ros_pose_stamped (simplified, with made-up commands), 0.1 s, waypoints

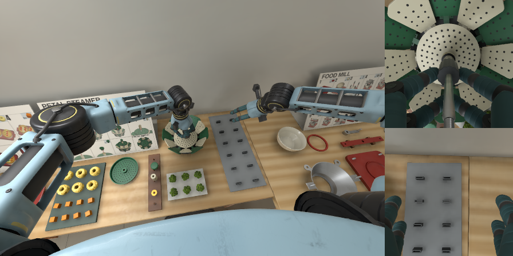R 494 -319 174, 42 2 -91, 4 -100 0, 112, tips 18 -66 131, 19 65 131, -19 65 132, -19 -65 131. L 476 -22 118, 0 0 -100, -64 -77 1, 19, tips 18 17 130, 19 -18 130, -19 -5 126, -19 6 127. Base. Head -9 57. Camera 122 -13 705, 53 -8 -84, -15 -99 0
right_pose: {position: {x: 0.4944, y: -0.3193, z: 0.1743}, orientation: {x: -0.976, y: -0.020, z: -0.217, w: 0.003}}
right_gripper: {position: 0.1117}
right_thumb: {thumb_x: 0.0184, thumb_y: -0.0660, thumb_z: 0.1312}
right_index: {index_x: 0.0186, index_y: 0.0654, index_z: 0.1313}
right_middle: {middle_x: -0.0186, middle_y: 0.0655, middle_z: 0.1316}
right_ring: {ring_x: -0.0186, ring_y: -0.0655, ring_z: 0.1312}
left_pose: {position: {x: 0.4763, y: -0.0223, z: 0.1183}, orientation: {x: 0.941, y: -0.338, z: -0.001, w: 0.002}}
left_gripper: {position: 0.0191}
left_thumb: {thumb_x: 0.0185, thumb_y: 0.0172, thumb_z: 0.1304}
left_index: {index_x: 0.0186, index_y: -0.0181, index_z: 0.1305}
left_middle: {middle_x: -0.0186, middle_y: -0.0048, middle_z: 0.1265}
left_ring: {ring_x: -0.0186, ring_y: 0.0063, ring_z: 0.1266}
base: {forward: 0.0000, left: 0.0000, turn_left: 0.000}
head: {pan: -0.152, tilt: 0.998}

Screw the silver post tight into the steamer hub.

right_pose: {position: {x: 0.4942, y: -0.3196, z: 0.1743}, orientation: {x: -0.976, y: -0.020, z: -0.217, w: 0.003}}
right_thumb: {thumb_x: 0.0184, thumb_y: -0.0656, thumb_z: 0.1312}
right_index: {index_x: 0.0186, index_y: 0.0660, index_z: 0.1317}
right_middle: {middle_x: -0.0186, middle_y: 0.0659, middle_z: 0.1314}
right_ring: {ring_x: -0.0186, ring_y: -0.0659, ring_z: 0.1316}
left_pose: {position: {x: 0.4779, y: -0.0195, z: 0.1163}, orientation: {x: 0.913, y: -0.409, z: -0.003, w: 0.002}}
left_gripper: {position: 0.0047}
left_thumb: {thumb_x: 0.0184, thumb_y: 0.0008, thumb_z: 0.1242}
left_index: {index_x: 0.0186, index_y: 0.0073, index_z: 0.1190}
left_middle: {middle_x: -0.0186, middle_y: 0.0064, middle_z: 0.1210}
left_ring: {ring_x: -0.0186, ring_y: -0.0053, ring_z: 0.1203}
base: {forward: -0.0001, left: 0.0002, turn_left: 0.000}
head: {pan: -0.150, tilt: 0.998}
